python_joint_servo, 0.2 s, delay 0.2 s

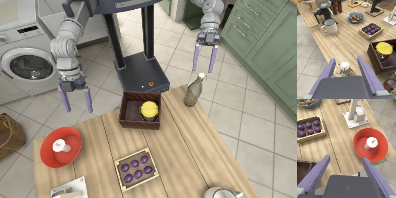R joints 24 77 102 0 -57 0, 695 -464 234, 49 -23 -84, -42 -91 0, 80. L joints -1 65 65 33 -47 -43, 741 64 287, 67 -41 -62, -52 -86 0, 54. Torso joints 745. Camera 1039 -286 785, -45 16 -88, 37 93 -2
right.servo_j([0.428, 0.077, 0.102, -0.002, -0.996, 0.001])
right.gripper.move(0.080)
left.servo_j([-0.016, 0.065, 0.065, 0.570, -0.824, -0.757])
left.gripper.move(0.054)
torso.move(0.745)

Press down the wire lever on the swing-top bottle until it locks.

right.servo_j([0.428, 0.076, 0.102, -0.002, -0.995, 0.001])
left.servo_j([-0.015, 0.065, 0.065, 0.572, -0.823, -0.758])
torso.move(0.743)
